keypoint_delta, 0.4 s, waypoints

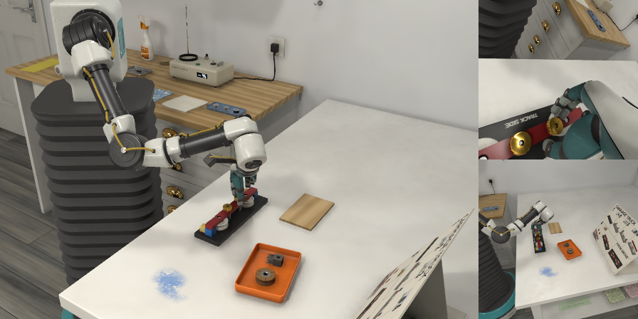R 3 762 1206, 0 100 1, -14 -1 99, 38, tips 15 20 124, 24 73 126, 7 74 126, -10 40 66, -22 40 59. Base. Camera 825, 0 47 88, 100 -1 0

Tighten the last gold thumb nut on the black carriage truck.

R500500500498500514503500485t500507500i500490500m500491500r500500500l500500500 B500500500
